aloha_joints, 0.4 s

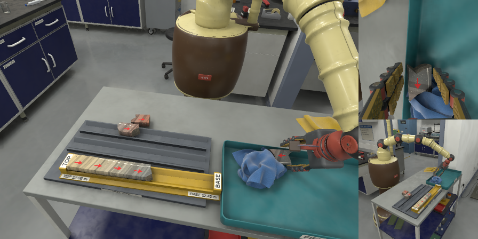R joints -23 71 11 42 8 88 -78, 628 299 52, -53 -9 -84, 83 13 -54, 57. Torso joints 269. Base. Camera 1110 5 583, -74 -9 -67, -15 99 3
[-0.408, 1.235, 0.184, 0.740, 0.132, 1.534, -1.364, 0.43, 0.269, 0.000, 0.000, 0.000]

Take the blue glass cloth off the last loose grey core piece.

[-0.408, 1.236, 0.187, 0.742, 0.132, 1.528, -1.364, 0.43, 0.269, 0.000, 0.000, 0.000]
